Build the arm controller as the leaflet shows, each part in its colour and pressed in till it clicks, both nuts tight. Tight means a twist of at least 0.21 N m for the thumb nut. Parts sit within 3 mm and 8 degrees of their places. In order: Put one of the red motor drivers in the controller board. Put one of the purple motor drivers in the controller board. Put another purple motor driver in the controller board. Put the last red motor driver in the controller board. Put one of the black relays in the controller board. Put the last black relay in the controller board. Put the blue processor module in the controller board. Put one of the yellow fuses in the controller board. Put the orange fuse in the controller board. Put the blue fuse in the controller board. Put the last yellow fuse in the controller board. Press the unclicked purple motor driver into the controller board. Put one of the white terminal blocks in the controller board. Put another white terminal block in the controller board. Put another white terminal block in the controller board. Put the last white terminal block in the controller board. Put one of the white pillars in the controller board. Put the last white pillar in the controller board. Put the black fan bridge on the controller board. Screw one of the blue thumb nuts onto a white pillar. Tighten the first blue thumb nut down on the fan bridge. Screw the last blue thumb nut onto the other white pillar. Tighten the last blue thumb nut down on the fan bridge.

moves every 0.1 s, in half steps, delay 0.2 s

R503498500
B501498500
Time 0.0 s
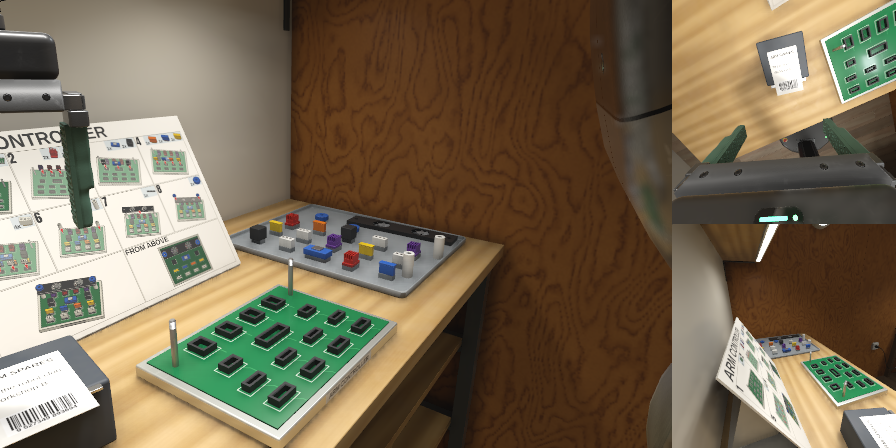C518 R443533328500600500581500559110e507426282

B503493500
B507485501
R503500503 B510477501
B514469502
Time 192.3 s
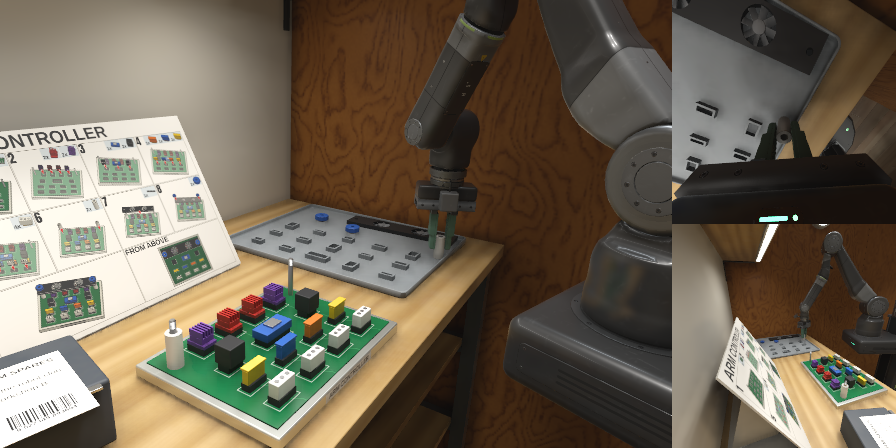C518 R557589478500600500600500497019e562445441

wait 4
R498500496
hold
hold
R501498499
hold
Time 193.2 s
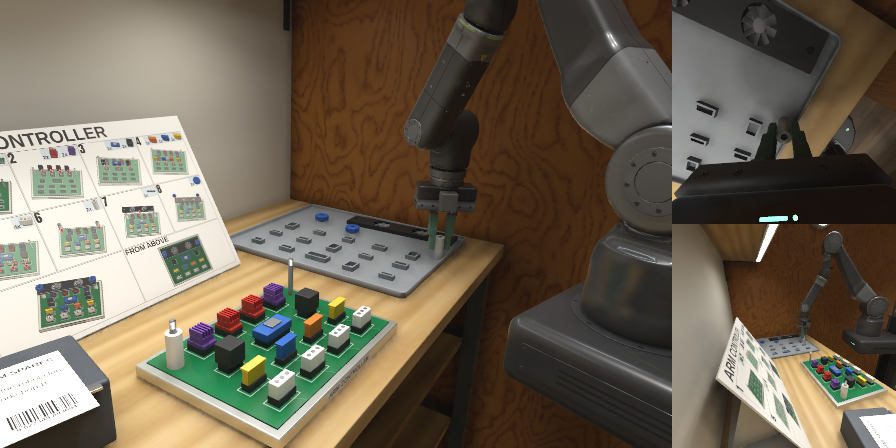C518 R557589478500600500600500497019e562446441

R501496499
R501484499
R500470497
R495452490
R487440482
R465444456
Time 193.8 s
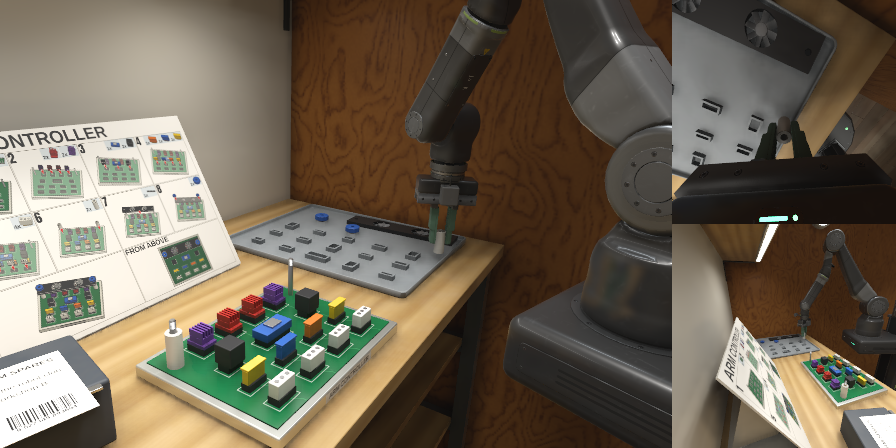C518 R557583478500600500600500497019e564442436

R444458431
R433470417
R430478414
R425482416
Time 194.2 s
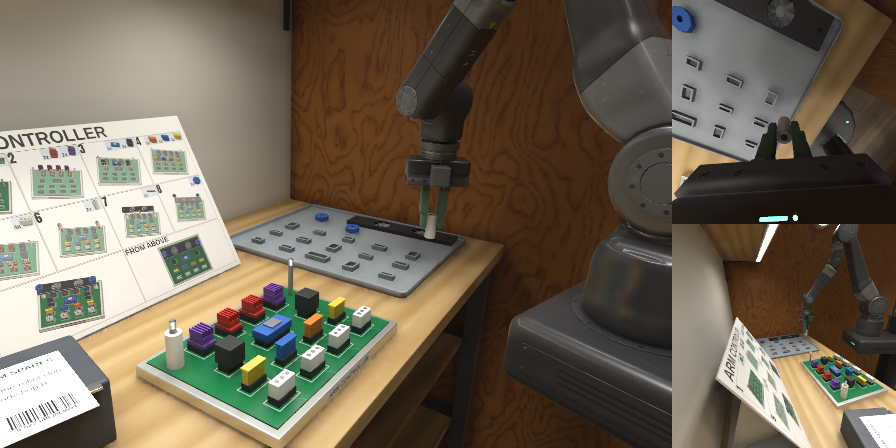C518 R546574465500600501600500497019e563435422

R421482417
R416482423
R412482430
R408484438
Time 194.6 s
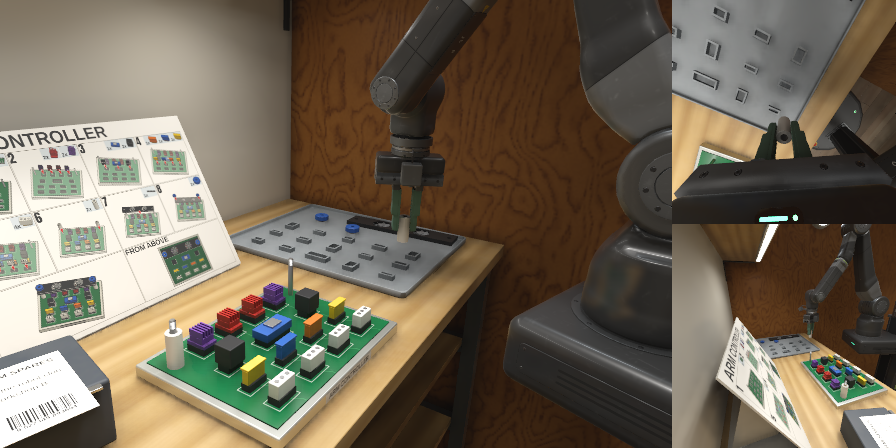C518 R530570448500600501600500497019e558432409

R404484442
R399484446
R400484449
R400484452
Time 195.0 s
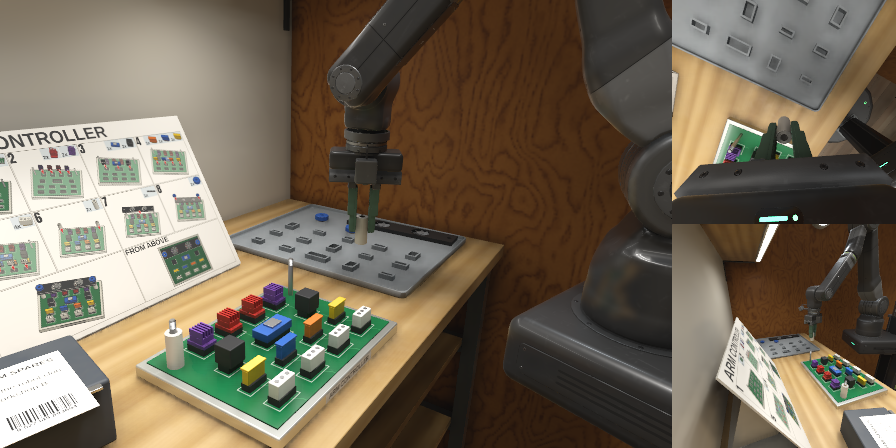C518 R509566436500600501600500497019e552433401

R405488455
R430504464
R458520477
R483516492
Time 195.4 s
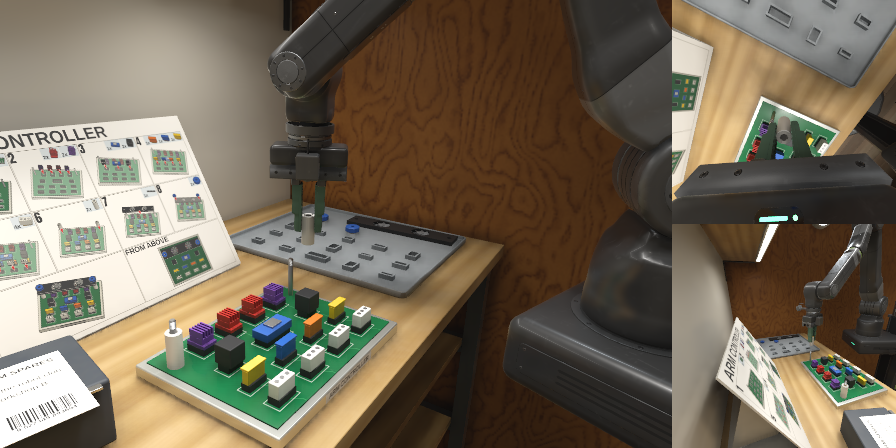C518 R490565426500600501600500497019e544437396

R496506499
hold
hold
hold
hold
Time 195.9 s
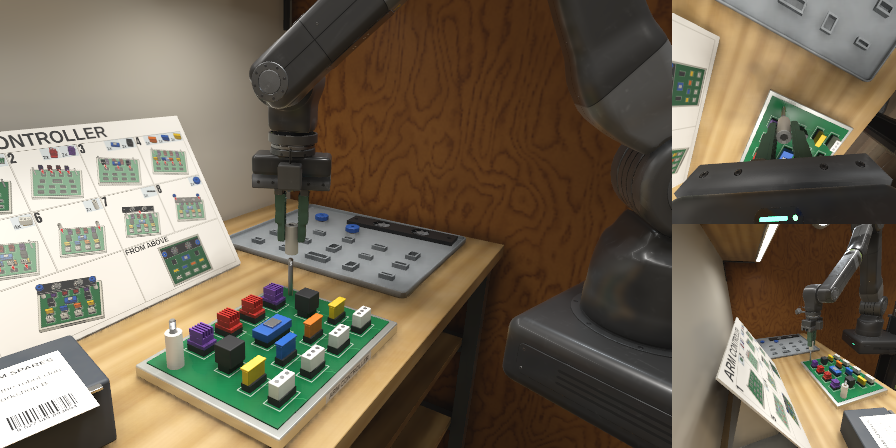C518 R487567425500600500600500497019e541438396

R504498501
hold
R504498501
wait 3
R500506500
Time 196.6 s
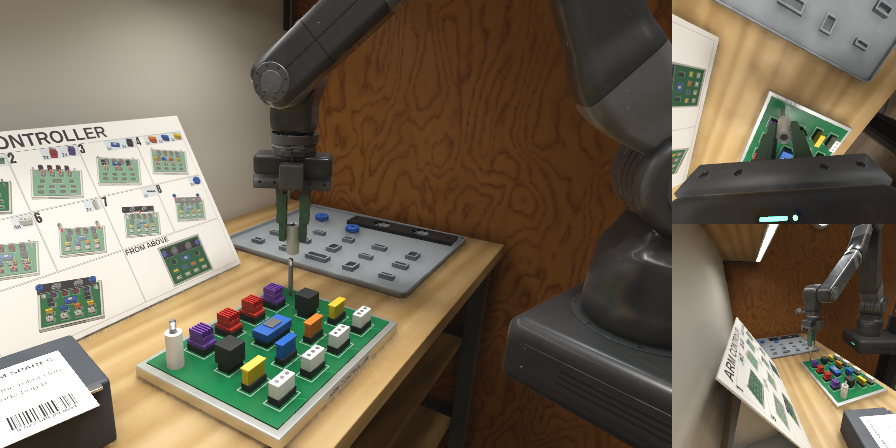C518 R488567425500600500600500497019e541438396

R499514499
R500516500
R503512500
hold
R503500500
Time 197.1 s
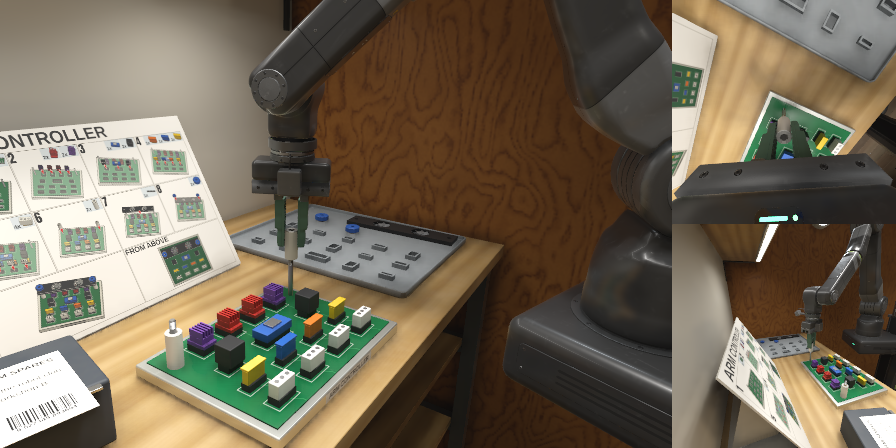C518 R487570425500600500600500497019e539440396

hold
hold
R503514500
R503532500
R503542500
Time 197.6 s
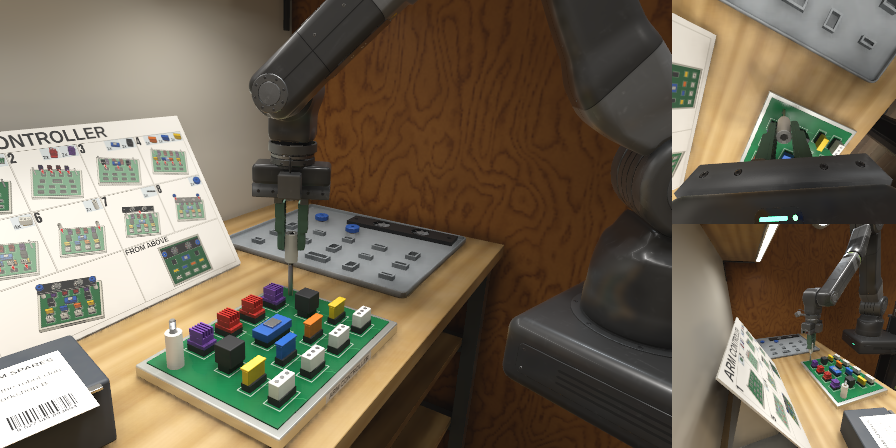C518 R487572425500600500600500497019e538441397

R503544500
R503542500
R503536500
R503526500
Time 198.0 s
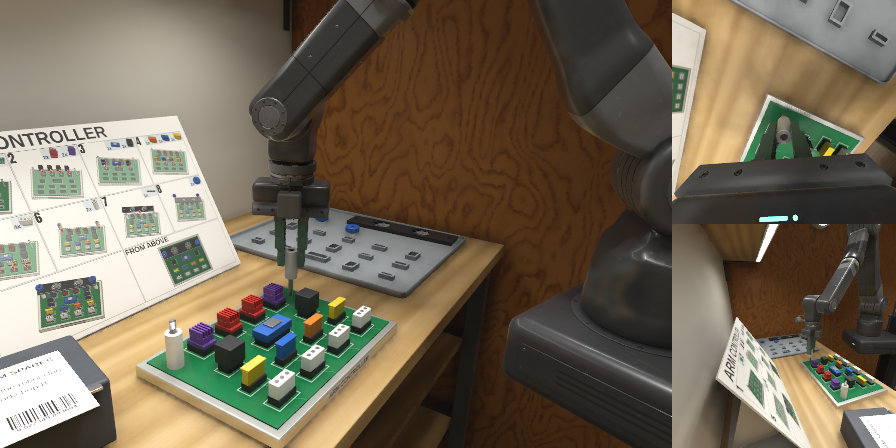C518 R487580425500600500600500497019e532445398

R503516500
hold
R503500500
hold
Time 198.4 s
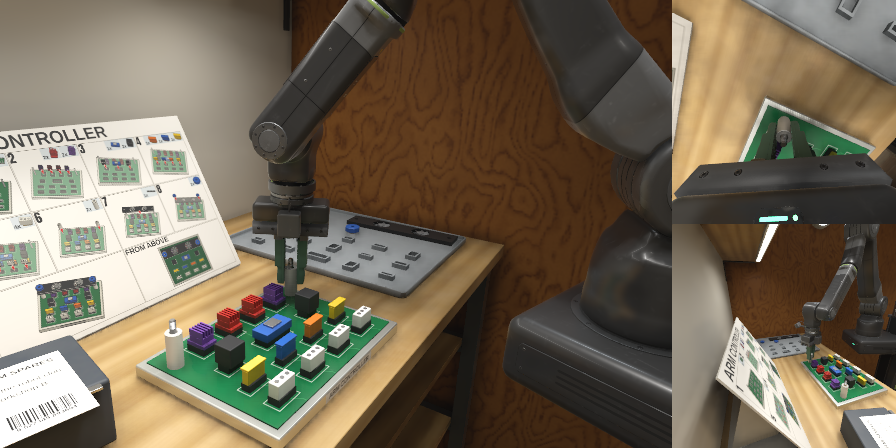C518 R487585425500600500600500497019e529448399

hold
R503500500500500500513
hold
hold
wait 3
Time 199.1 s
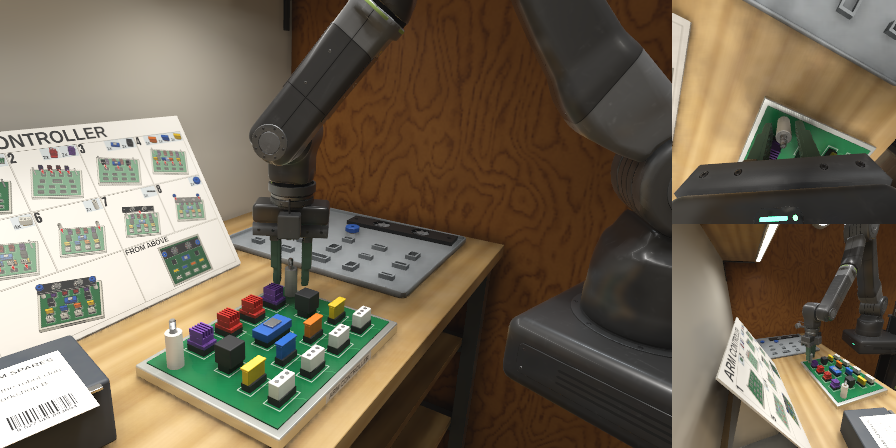C518 R487585425500600500600500497032e529448399

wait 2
R503480500
R503462503
R512450514500496500500
R522452532500490500488
R538472555500480500500
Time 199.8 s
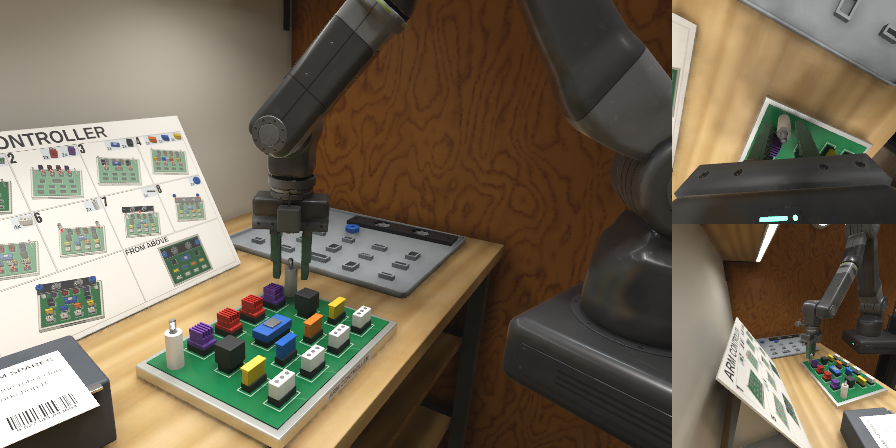C518 R487580426500600500600500497032e533444398

R550494578500474500500
R556506589500470500500
R558508590500470500500
R559508589501470499500
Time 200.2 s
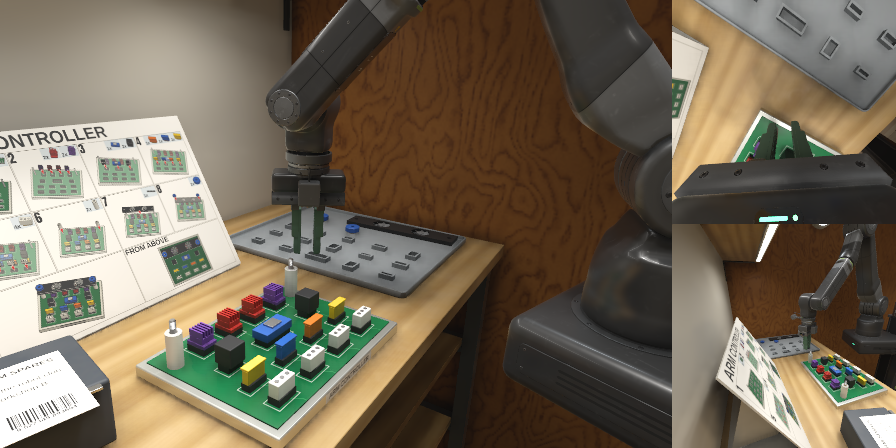C518 R496576439500600500599500512020e539442407

R559506589501470499500
R559506589500468500500
R558506590500468500500
R556506589503470500500
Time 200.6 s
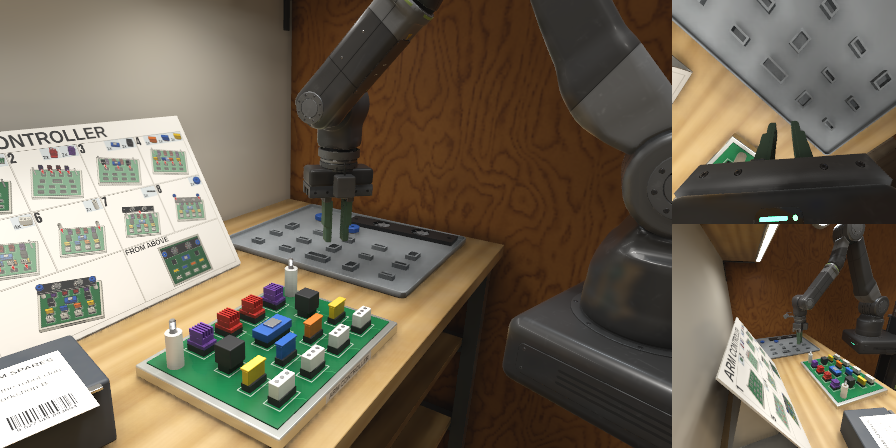C518 R508578458500600500594500534020e543444419

R558506587503470500500
R558506587501470499500
R556506589500470500500
R556506589500470500500
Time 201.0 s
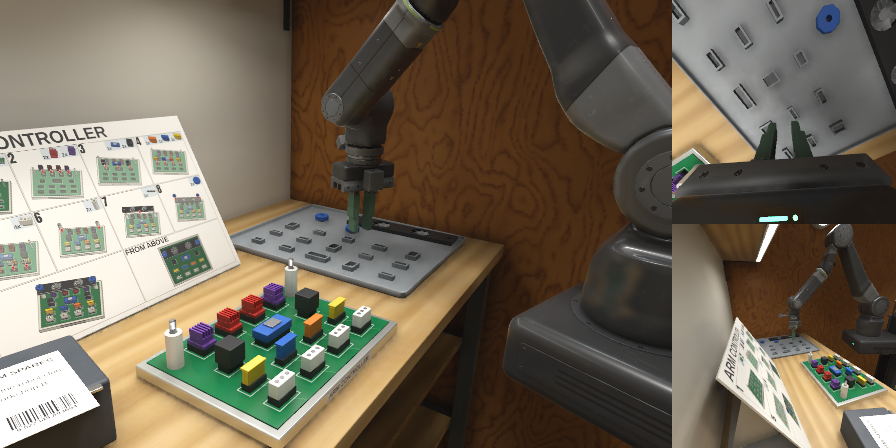C518 R521579480500600500582500557020e548447431

R558506587501470499500
R558506587503470500500
R558506587503470500500
R558506587501470499500
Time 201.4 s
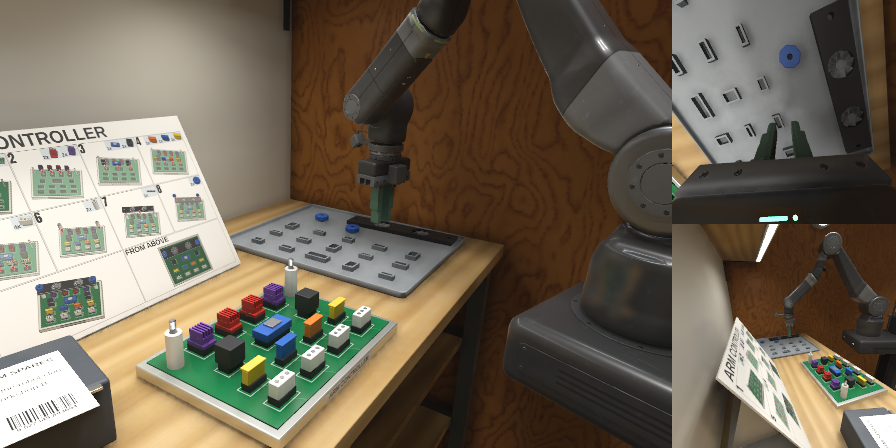C518 R531581497500600500569500572020e554451443

R552510582500470500500
R537522557500480500500
R519530529501490499500
R506522508
